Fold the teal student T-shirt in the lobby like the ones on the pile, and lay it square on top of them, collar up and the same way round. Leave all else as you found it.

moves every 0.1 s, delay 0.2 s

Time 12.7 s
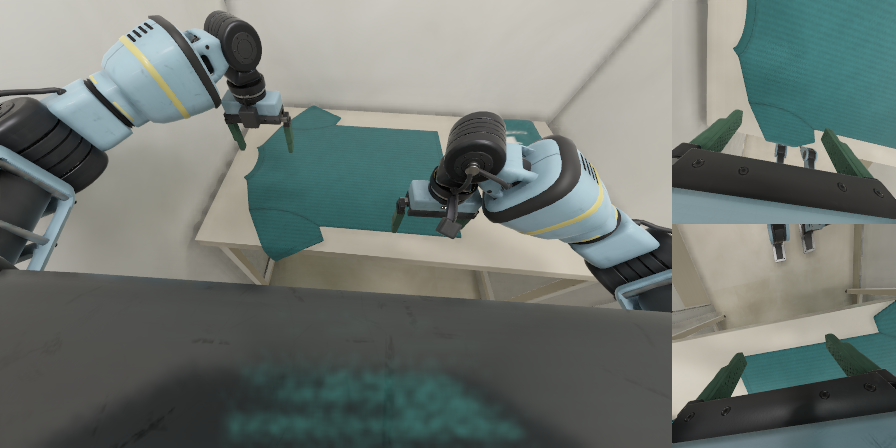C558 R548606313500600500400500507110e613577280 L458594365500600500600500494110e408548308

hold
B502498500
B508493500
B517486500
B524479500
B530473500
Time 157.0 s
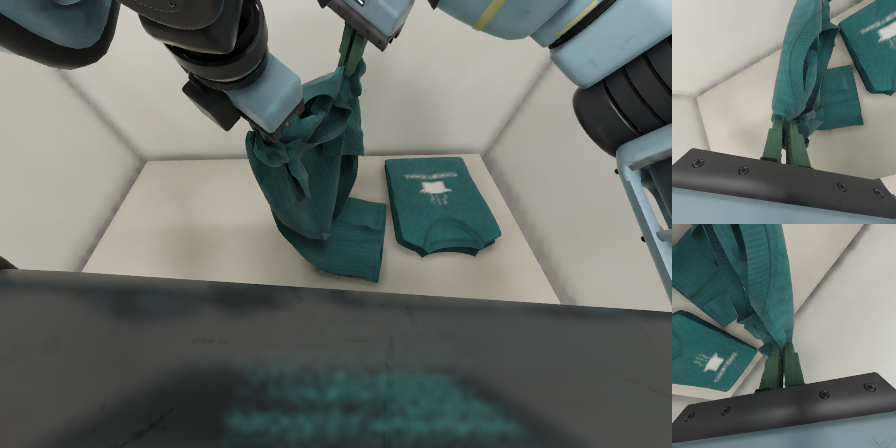C558 R506549362479592533421464550005e576527303 L477549319491587548579536450007e405506298

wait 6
R500499500500501500500 L499499500500501500500
R501494501501503501500 L498495503501503501500
R503488502502505502500 L496489506502505502500
R504485502503506502500 L495485508503506502500
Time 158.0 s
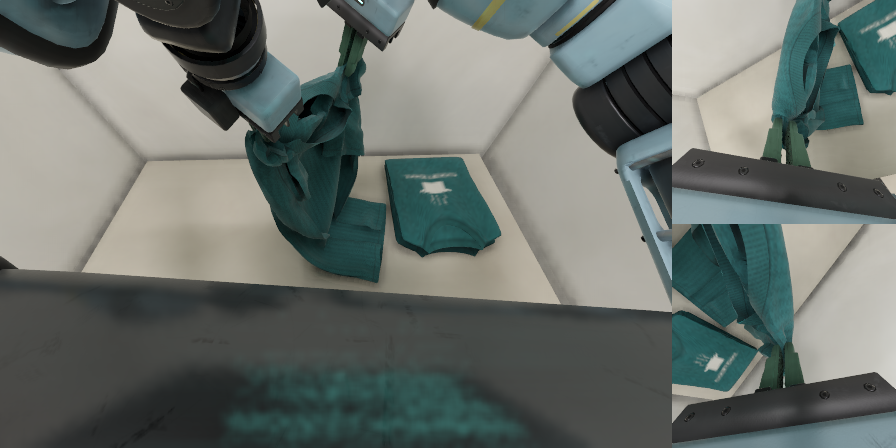C558 R506548362479592534423463551005e576526303 L477548319492587549577536448007e405506298

R505484502504507502500 L495484509504507502500
R506482502505509502500 L495482510504508503500
R507480503505509503500 L495480511504509503500
R506479502504509503500 L495478512505509503500
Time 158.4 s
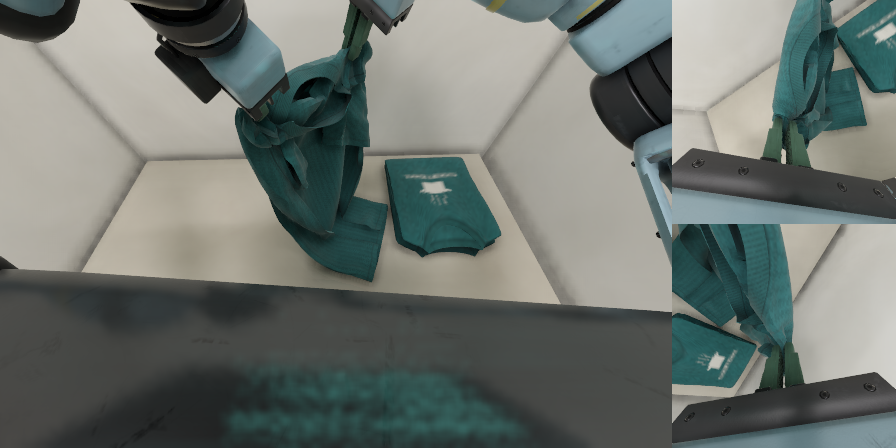C558 R508540363480589542430457557005e578523302 L475541323494584554570542442007e401505296

R507477502505510502500 L495477512505509503500
R507475502505511502500 L495475513505510502500
R507475501505511502500 L495475514505511502500
R508474500505512501500 L496475513505511502500e492496492
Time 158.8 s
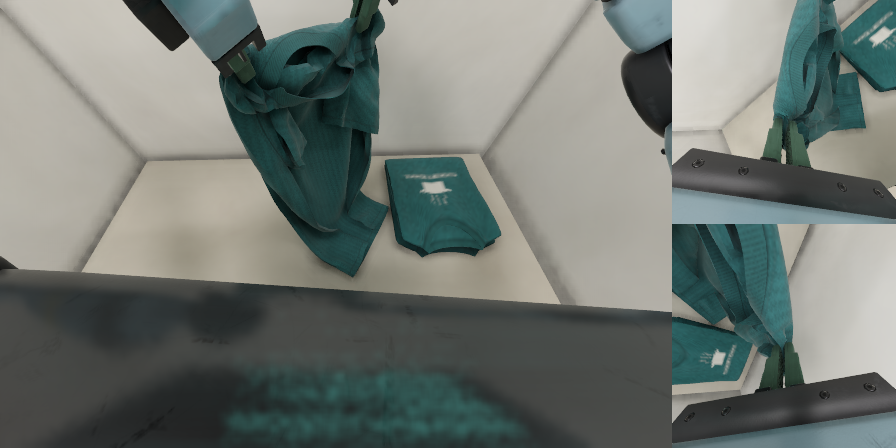C558 R511530364484585550441451564005e579518300 L472530329499580560560548436007e398505293

R508473500505512501500 L497474513505511502500
R508473499505511501500 L497473513505510502500
R508474499505511500500 L498474512505510501500
R507474498505511500500 L499474512505510501500
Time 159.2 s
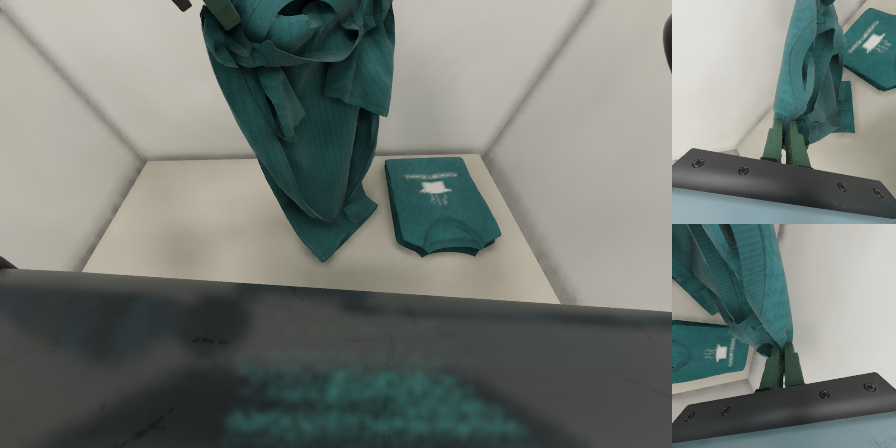C558 R514519364492580559453445569005e578511298 L471519335507576565547555431007e395503291

R507475497505510500500 L499474511504510501500
R508476497504510500500 L500475510504510500500
R508476497503510500500 L502477510503509500500
R508477497503509500500 L503478510503508500500
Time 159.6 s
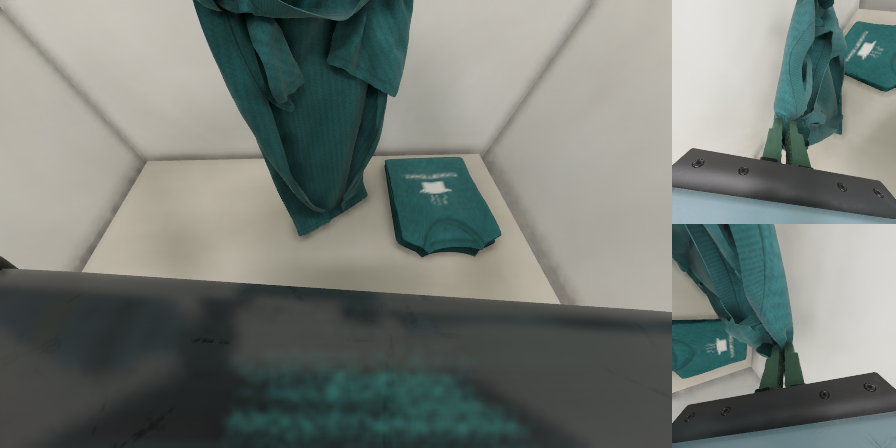C558 R518508363501576565465440572005e575504295 L471508340517572568535560428007e393503289

R509479497503508499500 L504479509503507500500e503495499
R509482497503507499500 L504482508503506500500e503494498
R507483497502506500500 L504483506502506500500
R507486498501506500500 L504485505502505500500
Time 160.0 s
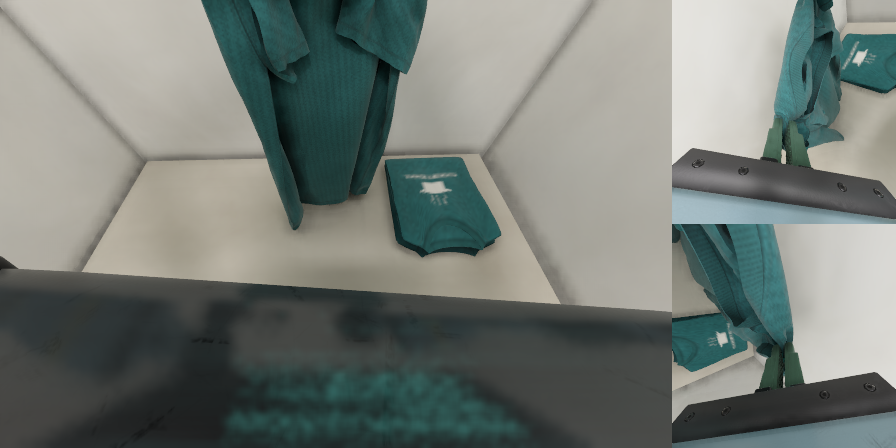C558 R521498362510573567473437573005e573498293 L472499344524569568527563427007e395501289

R505487498502505499500 L503487505502504499500
R503493499 L502493503
L500498500500501500500
hold
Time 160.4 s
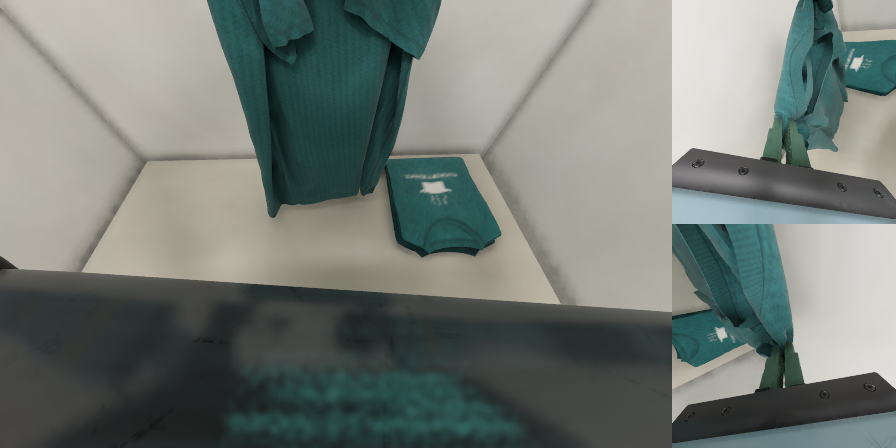C558 R524493361515572568477436573005e571495291 L473493346529568568523564426007e397500290

hold
L500500500
hold
hold
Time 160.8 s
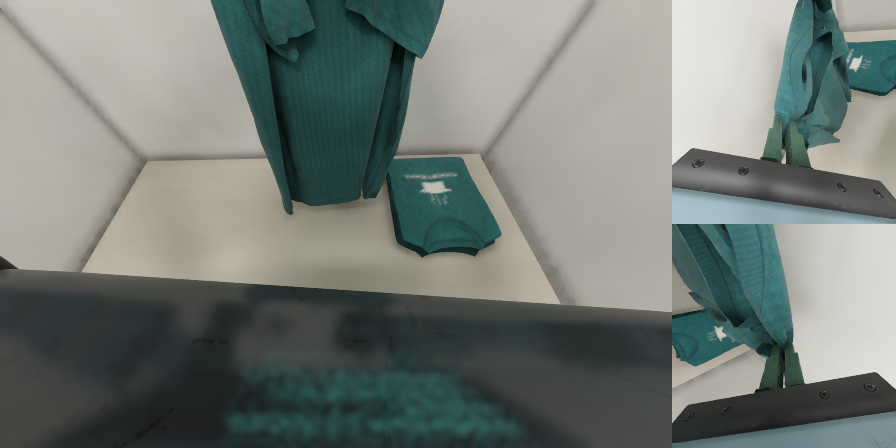C558 R524493361515572568477436573005e571495291 L473493346529568568523564426007e397500290

hold
hold
hold
hold
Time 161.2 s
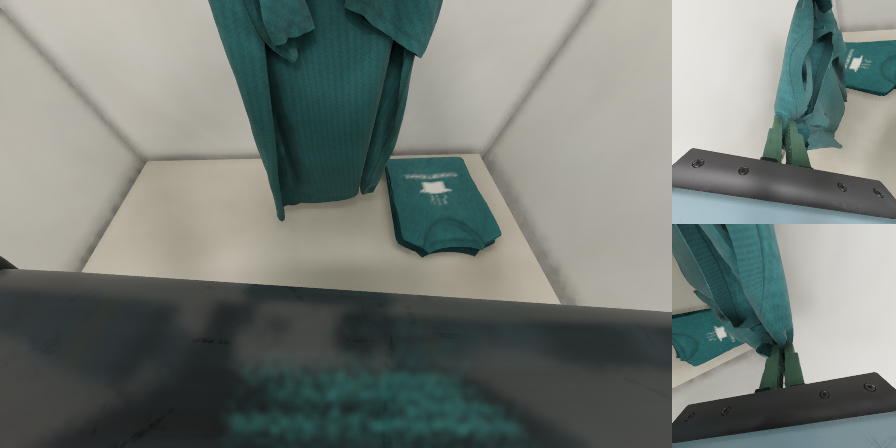C558 R524493361515572568477436573005e571495291 L473493346529568568523564426007e397500290

hold
hold
hold
hold
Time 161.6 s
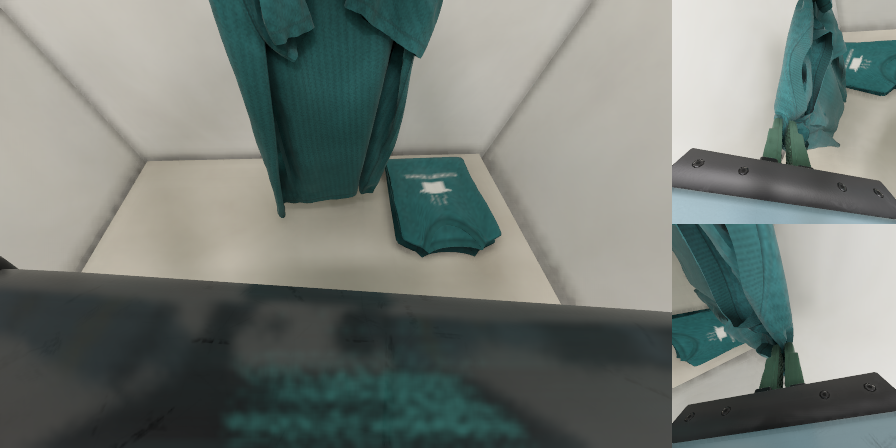C558 R524493361515572568477436573005e571495291 L473493346529568568523564426007e397500290

hold
hold
hold
hold
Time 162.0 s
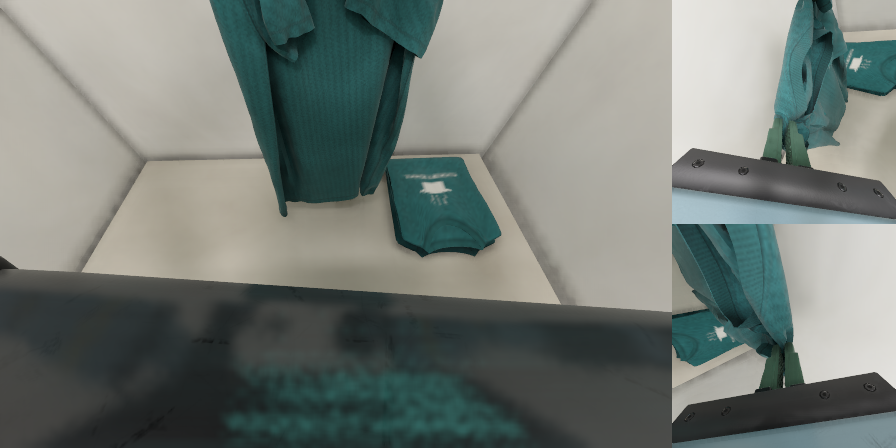C558 R524493361515572568477436573005e571495291 L473493346529568568523564426007e397500290

hold
hold
hold
hold
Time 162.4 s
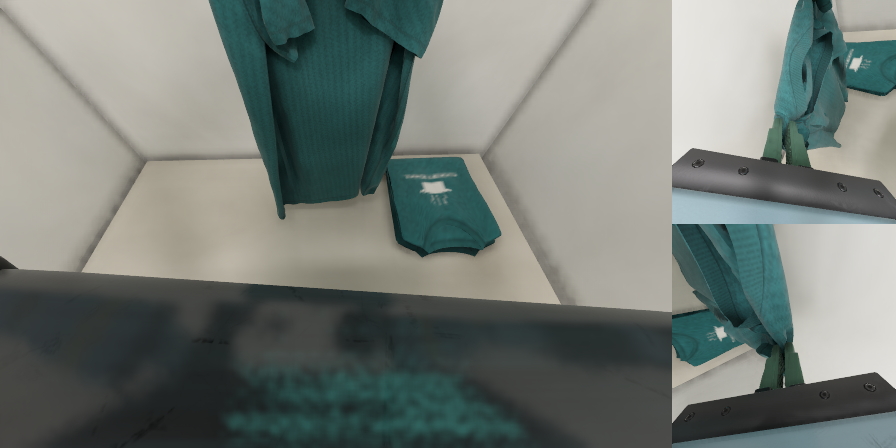C558 R524493361515572568477436573005e571495291 L473493346529568568523564426007e397500290

hold
hold
hold
hold
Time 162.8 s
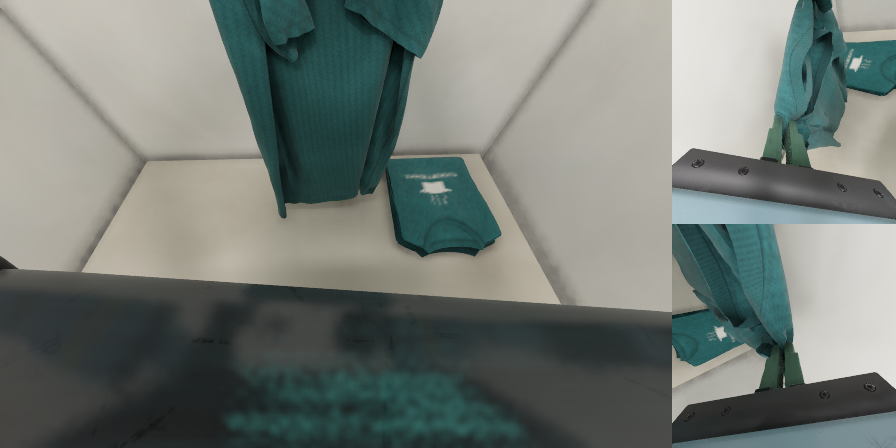C558 R524493361515572568477436573005e571495291 L473493346529568568523564426007e397500290

hold
hold
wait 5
B498503492
B494507475
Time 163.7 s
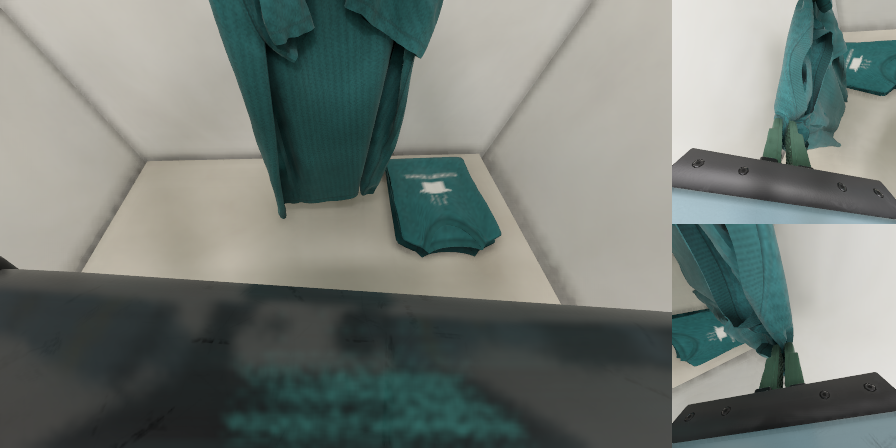C558 R524493361515572568477436573005e571495291 L473493346529568568523564426007e397500290

B490513458
B488516447
B488517446
B490514454
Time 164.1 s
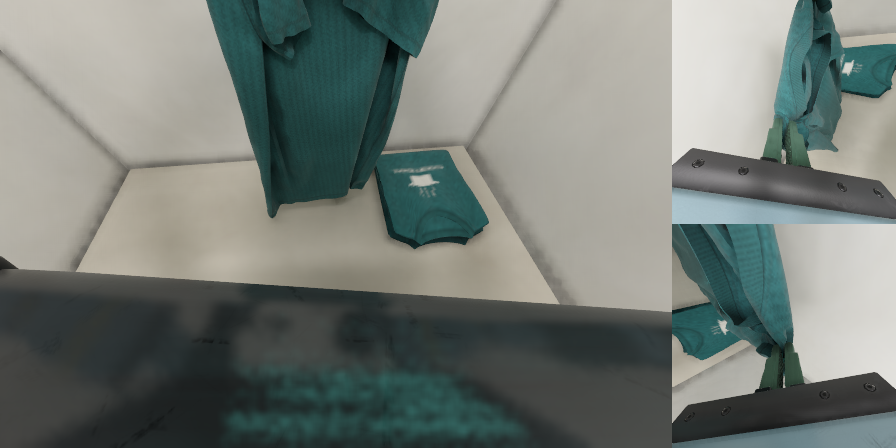C558 R524493361515572568477436573005e571495291 L473493346529568568523564426007e397500290

B493509469
B497504487
hold
hold
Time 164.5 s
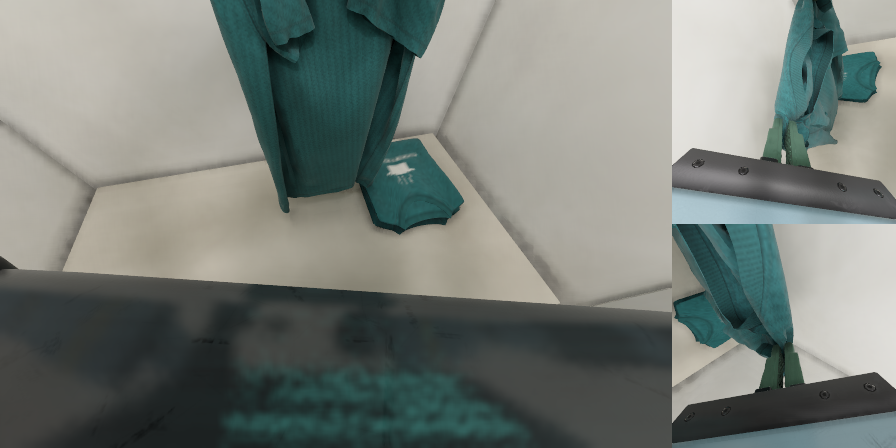C558 R524493361515572568477436573005e571495291 L473493346529568568523564426007e397500290

hold
hold
hold
hold
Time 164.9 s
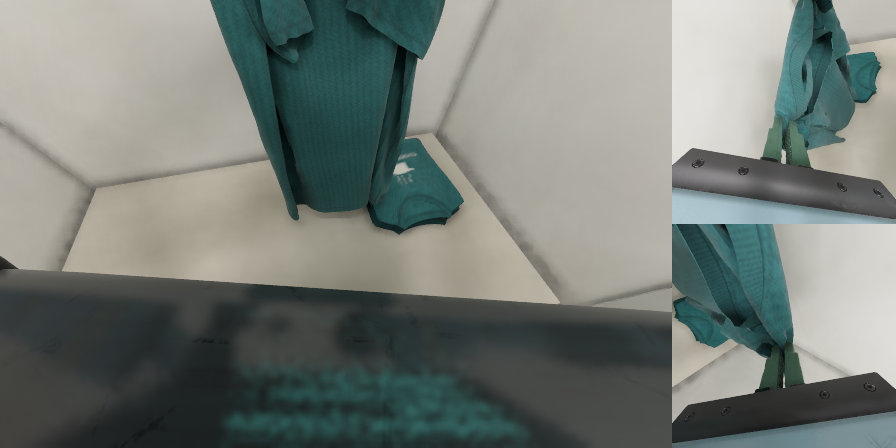C558 R524493361515572568477436573005e571495291 L473493346529568568523564426007e397500290

hold
hold
L500500500
hold
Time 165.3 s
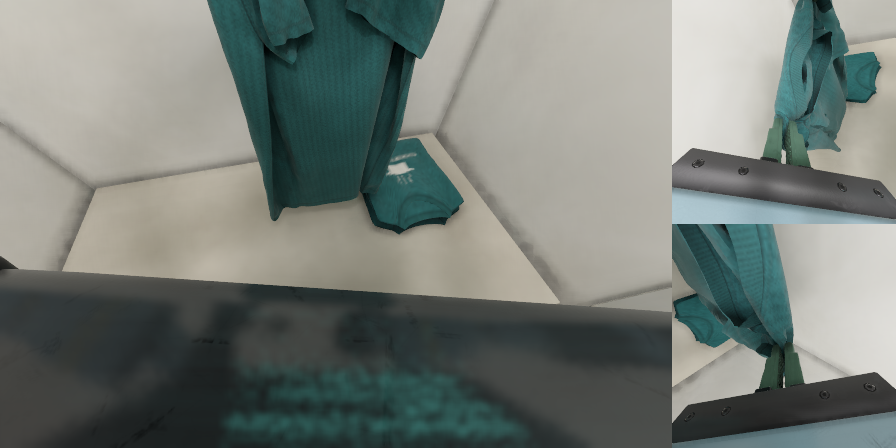C558 R524493361515572568477436573005e571495291 L473493346529568568523564426007e397500290

hold
hold
hold
hold
